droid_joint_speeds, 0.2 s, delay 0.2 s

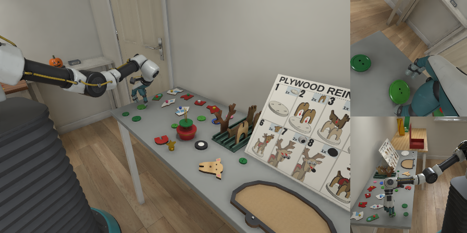R joints 55 -1 43 35 -88 -78, 615 -116 814, 0 0 -100, 17 99 0, 64, tips 15 7 124, 24 86 125, 6 86 125, -10 40 66, -21 39 60. Torso joints 336. Base. Camera -139 -858 1297, 72 49 -50, 53 -85 -8

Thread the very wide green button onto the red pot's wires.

[0.07, 0.00, -0.26, 0.01, 0.15, -0.11, 0.33, 0.000, 0.000, 0.000, 0.000, 0.000, 0.000, 0.000, 0.000, 0.000, 0.000, 0.000, 0.000, 0.000, 0.000, 0.000, 0.000, 0.000, 0.000, 0.00]
